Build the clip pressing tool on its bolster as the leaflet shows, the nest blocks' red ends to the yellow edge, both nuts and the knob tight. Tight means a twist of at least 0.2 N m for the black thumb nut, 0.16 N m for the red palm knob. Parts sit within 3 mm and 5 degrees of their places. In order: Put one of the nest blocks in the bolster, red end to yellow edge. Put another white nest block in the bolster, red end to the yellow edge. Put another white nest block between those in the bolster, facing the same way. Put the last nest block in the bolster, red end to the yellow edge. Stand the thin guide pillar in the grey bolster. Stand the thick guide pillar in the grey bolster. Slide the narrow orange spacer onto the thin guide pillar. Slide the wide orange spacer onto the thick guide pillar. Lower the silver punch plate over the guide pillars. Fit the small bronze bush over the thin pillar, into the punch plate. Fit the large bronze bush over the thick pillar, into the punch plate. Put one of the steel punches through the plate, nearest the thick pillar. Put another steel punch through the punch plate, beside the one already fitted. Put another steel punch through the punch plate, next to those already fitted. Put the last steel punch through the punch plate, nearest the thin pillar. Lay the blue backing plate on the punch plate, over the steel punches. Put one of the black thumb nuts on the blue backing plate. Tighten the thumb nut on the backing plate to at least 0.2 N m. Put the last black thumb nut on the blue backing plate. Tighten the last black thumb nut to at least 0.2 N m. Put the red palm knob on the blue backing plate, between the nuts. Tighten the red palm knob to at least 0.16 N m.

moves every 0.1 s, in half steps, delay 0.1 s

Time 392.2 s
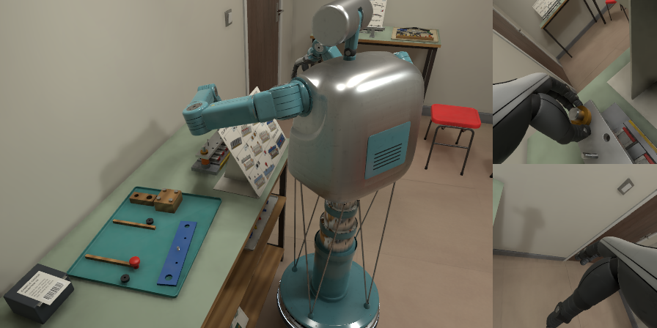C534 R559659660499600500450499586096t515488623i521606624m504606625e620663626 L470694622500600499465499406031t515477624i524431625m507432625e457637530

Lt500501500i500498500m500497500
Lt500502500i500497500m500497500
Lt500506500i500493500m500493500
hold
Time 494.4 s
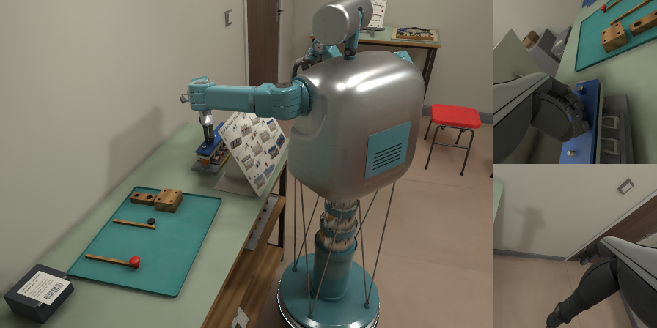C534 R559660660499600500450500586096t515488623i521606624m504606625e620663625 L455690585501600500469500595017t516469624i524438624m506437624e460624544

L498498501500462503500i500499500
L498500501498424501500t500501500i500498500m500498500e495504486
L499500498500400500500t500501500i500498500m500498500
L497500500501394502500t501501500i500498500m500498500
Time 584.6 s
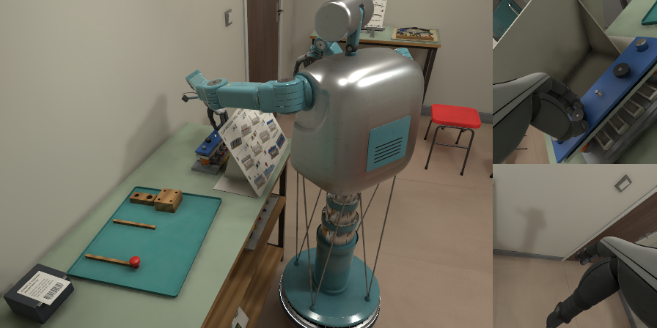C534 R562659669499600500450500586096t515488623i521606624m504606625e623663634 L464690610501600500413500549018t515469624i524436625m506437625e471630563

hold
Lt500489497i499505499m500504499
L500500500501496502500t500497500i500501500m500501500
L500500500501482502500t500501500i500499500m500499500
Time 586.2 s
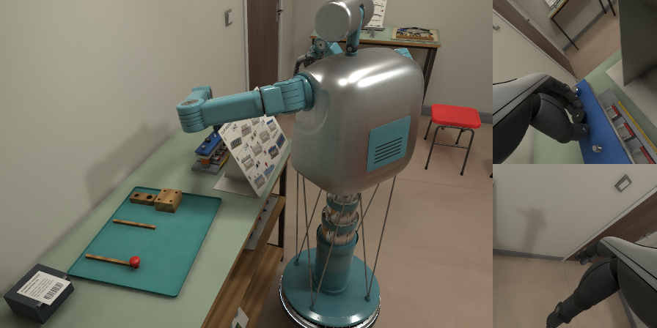C534 R562659669499600500450500586096t515488623i521606624m504606625e623663635 L464690610499600499481499402028t515475625i524432625m506432625e455628517

hold
hold
hold
L500500500500504500500t501495500i500503500m500503500
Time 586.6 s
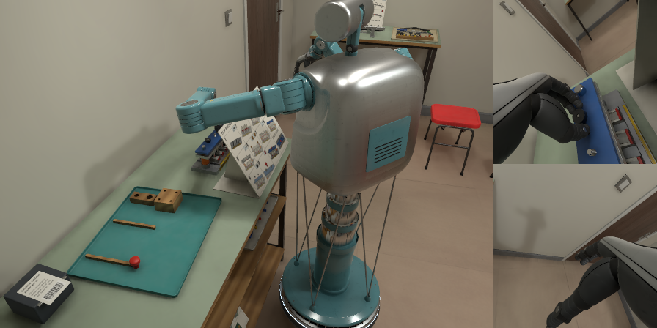C534 R562659669499600500450500586096t515488623i521606624m504606625e623663635 L464690610500600500492500400028t515475624i524432625m507432625e455628515

L500500500500508500500t501494500i500504500m500504500
L501500502500512500500m500504500
L501500502500518500500t500499499i500499500m500499500
L500500500498540501500t501488496i499504499m500504498
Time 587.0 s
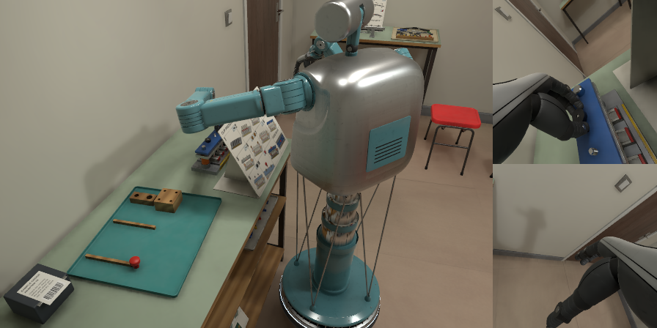C534 R562659669499600500450499586096t515488623i521606624m504606625e623663635 L464690610500600500485500401021t515471625i524435625m507435625e455628516

L500500500498564501500t502478492i498509497m499509496
L500500500500582500500t503471488i498514495m499514494
L501500502502594499500t502472488
L501500502500602500500i498514496
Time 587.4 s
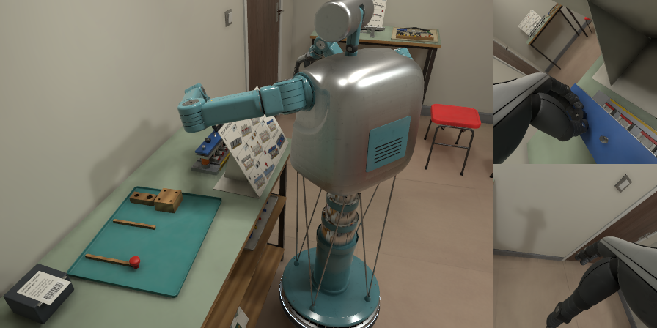C534 R562659669499600500450499586096t515488623i521606624m504606625e623663635 L464690609500600500433500426016t517468623i524436624m506436624e456631525

L503498500500606500500t501473489i498513496
L504500502500606500500t501475490i498512496m500512495
L504500502498604501500t501477491i498511496m500511496
L503500500498604501500t500479493i498509497m500509497
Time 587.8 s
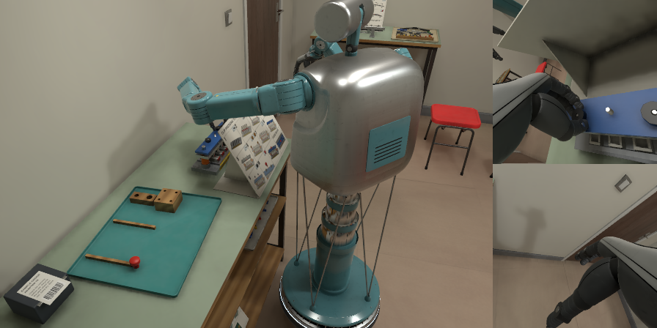C534 R562659669499600500450499586096t515488623i521606624m504606625e623663635 L464690610500600501400500493016t516468623i524437624m506437624e462633546

L504500499498604501500t500481494i499508498m500508497e554480606
L504500499497586502500t499483494i499507498m500507497
L502500499497546502500t499484495m500506498
Lt499485495i499506498m500505498
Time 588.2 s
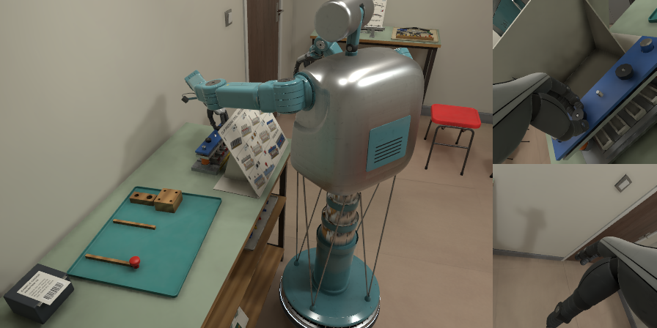C534 R562660669499600500450500586096t515488623i521606624m504606625e623663634 L464690610501600501412500548017t516468624i524436625m506437624e470630561

hold
hold
L502500499498496501500t500492498i499503499m500504499
L502500499498486501500t500499500i500501500m500501500
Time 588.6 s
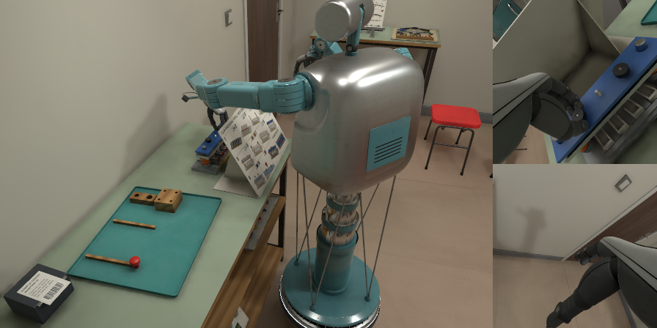C534 R562660669499600500450500586096t515488623i521606624m504606625e623663634 L464690610500600501413500549017t516468624i524436625m506436625e471629563

L499502498498452501500t500501500i500499500m500499500
L499502498498414501500t500501500i500498500m500498500
L499502498500396500500t501501500i500497500m500497500e443512393
L500500497500392500500t501501500m500497500
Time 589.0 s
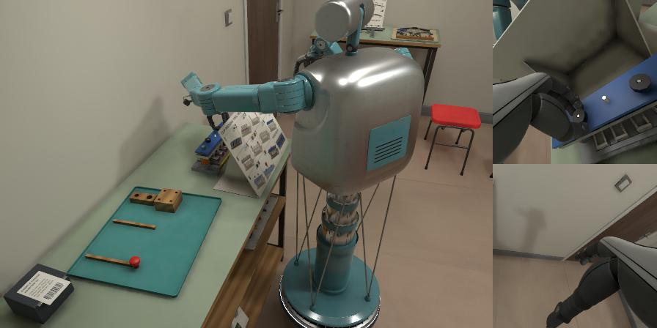C534 R562660669499600500450500586096t515488623i521606624m504606625e623663634 L464690610499600500400499508023t514472624i524434625m506435625e466631555

L500500497500392500500t501501499i500499500
L499498498502392499500
L499500498502394499500i500501500e478486398
L499500498502398499500t500501500i499500500
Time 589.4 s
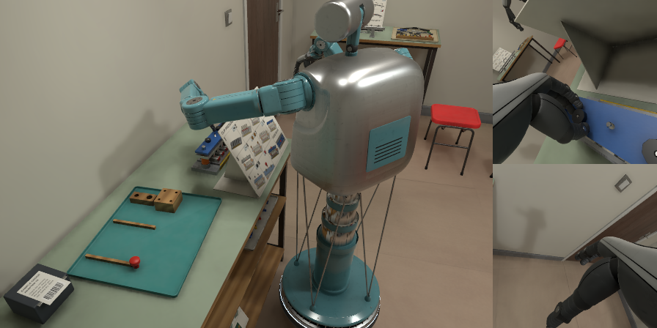C534 R562659669499600500449499586096t515488623i521606624m504606625e623663635 L464690610499600499424499435025t516473623i524433625m506432625e457632531

L500500500502406499500t500502501i500499500
L502500499502416499500m500499500
L503500500503430500500
L501500502503460500500
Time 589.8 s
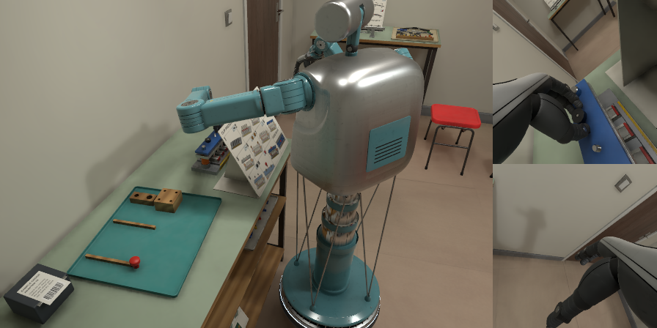C534 R562659669499600500450500586096t515488623i521606624m504606625e623663635 L464690610500600499480499402028t515475624i524432625m506432625e455628517

L500500500502486499500i500499500
hold
hold
L500500500500504500500t500496500i500502500m500503500
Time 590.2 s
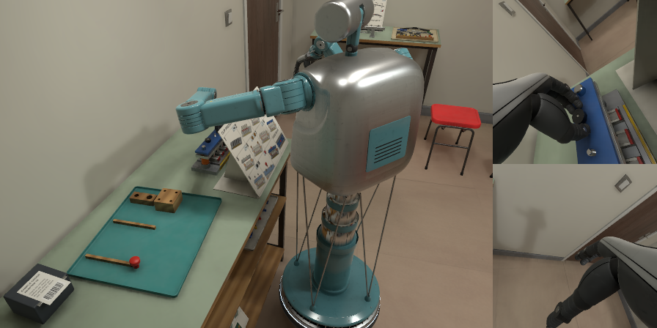C534 R562659669499600500450500586096t515488623i521606624m504606625e623663635 L464690610500600500492500400029t515475624i524431625m506431625e455628515

L500500500500508500500t500495500i500503500m500504500
L498500501500512500500t500495500m500504500
L500500500500518500500i500503500m500504500
L499500498498540501500t500501500i500503501
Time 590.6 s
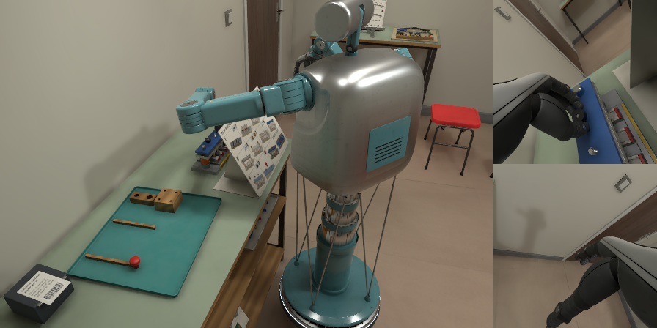C534 R562659669499600500450499586096t515488623i521606624m504606625e623663635 L464690610500600500485500401022t516471625i524434625m506435625e455628516

L499500498498564501500t500489496i499503499m500504498
L500500500500582500500t502478492i498508497m500509496
L500500500500594500500t502475491i498511496m500511495
L501500502500602500500
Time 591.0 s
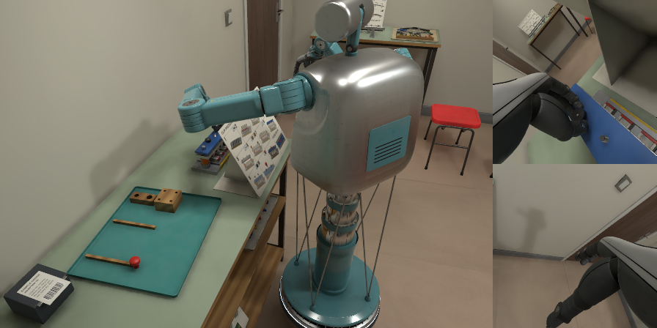C534 R562659669499600500450499586096t515488623i521606624m504606625e623663635 L464690609499600500433499426017t516468623i523435625m506436625e456631525

L501500502500606500500t502477491i498512496m500512495
L503500500500606500500
L502500499498604501500t501479493i499510497m500511496
L502500499498604501500t501480493
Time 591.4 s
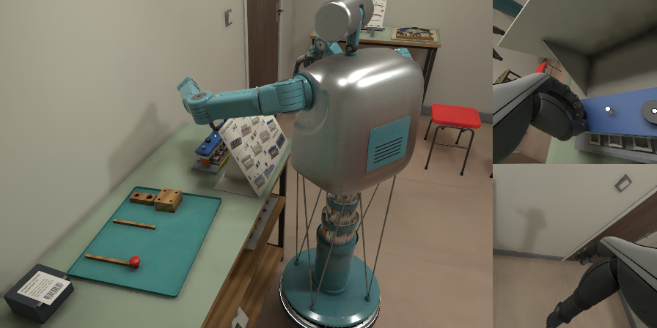C534 R562660669499600500450499586096t515488623i521606624m504606625e623663635 L464690610501600501400501494017t516468624i524435625m506436625e462633547

L500500497500604503500t501481493i499509497m500510496e552480603
L500500497500584503500t502483494i499507498m499509496
L499500498498546504500t502485495i499506498m499508497
Lm500507497
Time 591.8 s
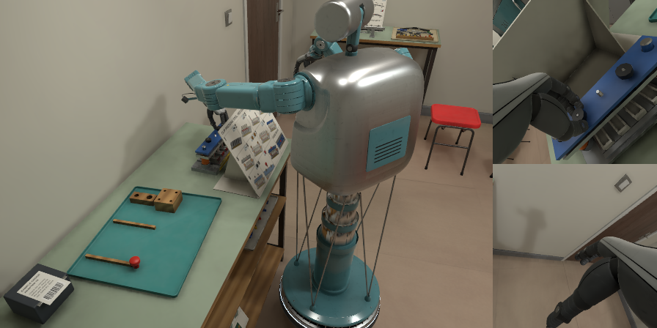C534 R562660670499600500450500586096t515488623i521606624m504606625e623663634 L464690610501600501413500549017t516468624i524436625m506437625e471630563

L498500497
Lt501485495
Lt501484495m500508497
L498500497498498501500t500491497i499503499m500504498
L498500497498494501500t500499500i500501500m500501500
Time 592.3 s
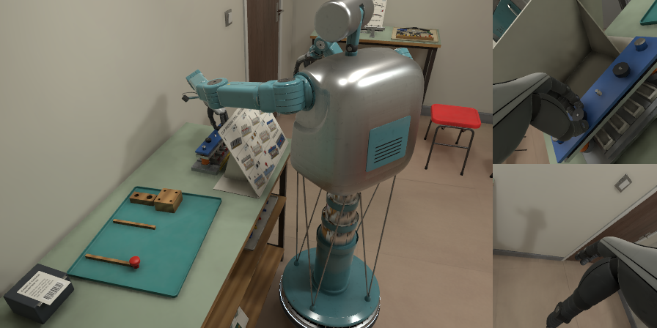C534 R562660669499600500450500586096t515488623i521606624m504606625e623663634 L464690610501600501413500550017t516469624i524436625m506437625e471630563

L498500497500472503500t500501500i500499500m500499500
L498502497500434503500t500501500i500498500m500498500
L498502497500404500500t501501500i500497500m500497500e445512406
L496500498500394500500t501501500i500497500m500497500
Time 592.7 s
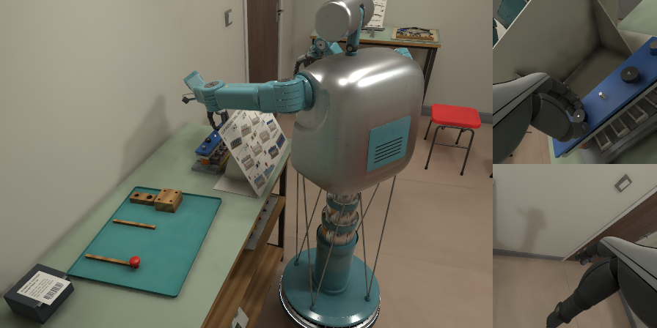C534 R562660669499600500450500586096t515488623i521606624m504606625e623663634 L464690610500600500404500529022t514472624i524435625m506436625e467631557

L497500500500392500500i500499500
L498500501500390500500t501501500
L497500500500390500500t500502500m500499500e472490389
L497500500503394500500
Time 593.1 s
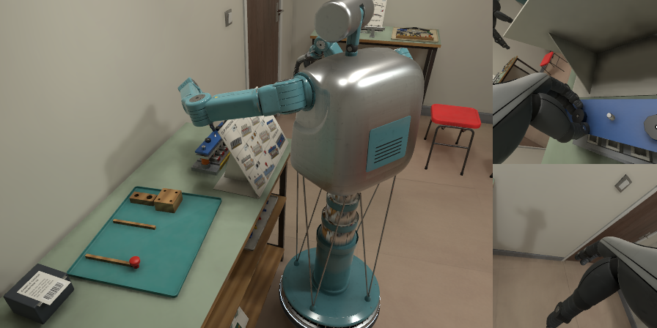C534 R562659669499600500449500586096t515488623i521606624m504606625e623663634 L464690610500600499417499445026t516473624i524433625m506433625e457632529

L499500498503400500500i500499500m500499500
L502498499503408500500
L502498499503416500500
L501498502504442499500
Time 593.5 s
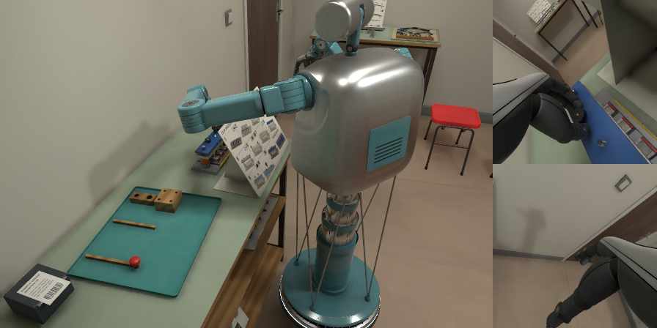C534 R562659669499600500450500586096t515488623i521606624m504606625e623663634 L464690610499600498466498406028t515474624i524432625m506432625e455629518

L501498502503474498500t500501500
hold
Li500499500
L500498500500500500500
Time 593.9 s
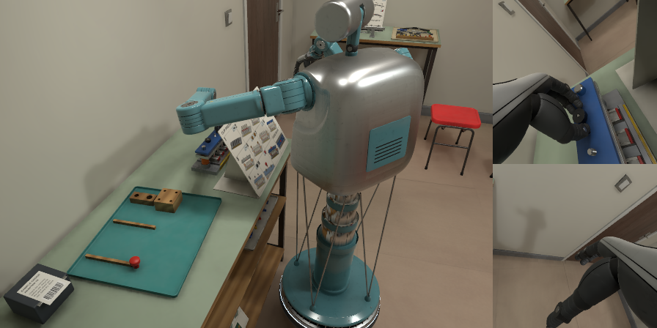C534 R562660669499600500450500586096t515488623i521606624m504606625e623663634 L464690610500600500492500400028t515475624i524432625m506432625e455628515

L500498500500502500500t500496500i500503500m500504500
L501500502500506500500
L501500502500510500500t500496500m500504500
L500500500500512500500t500497500i500503500m500503500
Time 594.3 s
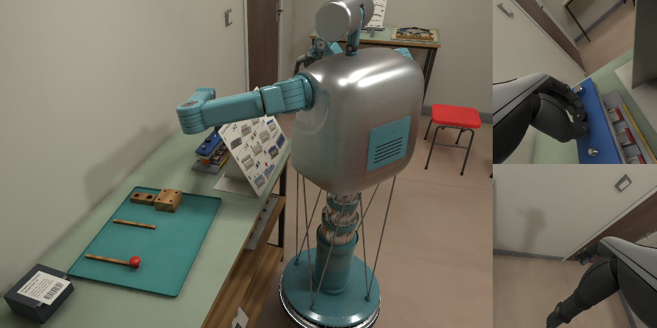C534 R562659669499600500450499586096t515488623i521606624m504606625e623663634 L464690610500600500489500401023t515472624i524434625m506435625e455628515

L499500498500530500500t500501500i500503501
L500502500498558501500t500493498i499501500m500503499
L498502501498576501500t501481494i498507498m500509496
L500500500500590500500t503471489i498512495m499513494
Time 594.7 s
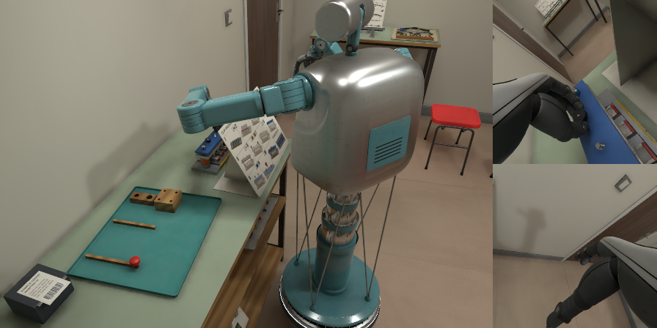C534 R562659669499600500450499586096t515488623i521606624m504606625e623663634 L464690610500600499459499409020t516471624i524435625m506437625e455629518

L500500500502600499500t502473489
L503500500500604500500t502475491i498513496m500513495
L503500500500604500500t501477491
L503500500500604500500t501478492i498512496m500512495
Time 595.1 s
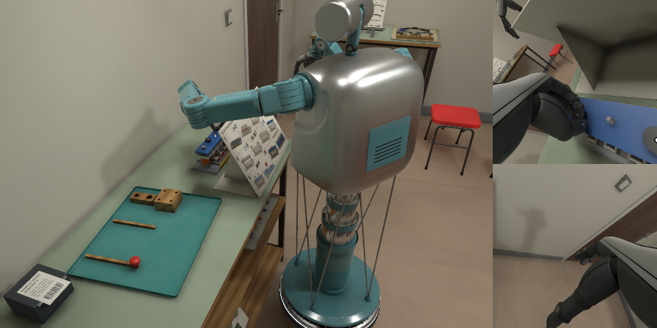C534 R562659669499600500450499586096t515488623i521606624m504606625e623663634 L464690610500600500409500459017t516468624i524436625m506437625e458633533

L502500499500604503500t501480493i498509497m499510496
L502500499500604503500t501483495i499507498m499508497e551480606
L500500497500598503500t501486495m500507497
L499500498498562504500t501487496i499506498
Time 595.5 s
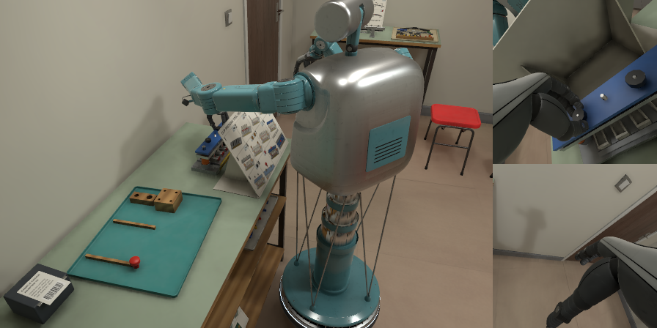C534 R562660669499600500450500586096t515488623i521606624m504606625e623663634 L464690610501600501409501540017t515469624i524436625m505438625e469630560

L499500498497524502500i499505499m501506498
hold
L498500497500500503500t501485495i499506498m500507497
Lt501485496
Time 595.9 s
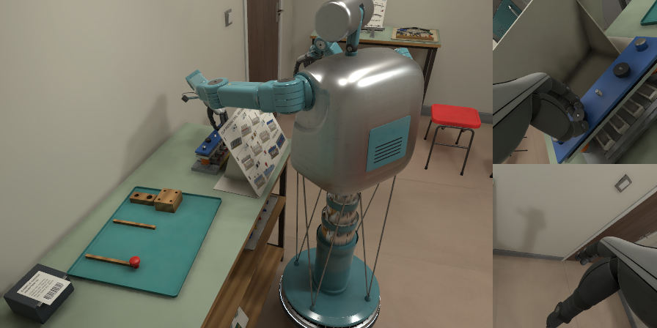C534 R562660669499600500450500586096t515488623i521606624m504606625e623663634 L464690610501600500413501550018t515469624i524436625m506437625e472630564

Lt501486496i499505498
Lt501489497i499504499m500505498
L497500500500496503500t500496499i500501500m500502500
L497500500500486503500t500501500i500499500m500499500
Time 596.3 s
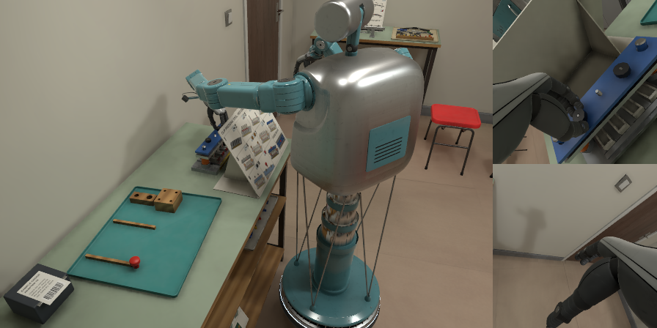C534 R562660669499600500450500586096t515488623i521606624m504606625e623663634 L464690610501600501413500550018t515470624i524436625m506437625e471630563

L499500498498456501500t500501500i500499500m500499500
L499500498498424501500t500501500i500498500m500498500
L497500500500410500500t501501500i500497500m500497500e449510408
L497500500500406500500t501502500
